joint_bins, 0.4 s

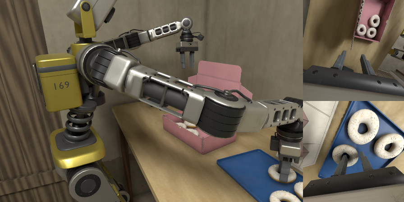R joints 59 60 -67 66 -102 80 -121, 480 -469 38, 0 0 -100, -81 -58 0, 38. L joints 98 18 -80 52 97 -103 -51, 564 120 286, -6 -14 -99, -100 -3 7, 44. Torso joints 427. Base. Camera -119 -773 477, 43 84 -32, 88 -47 -5

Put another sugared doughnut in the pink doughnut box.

124 124 127 122 127 122 126 88 128 128 128 128 128 128 128 102 128 128 128 128
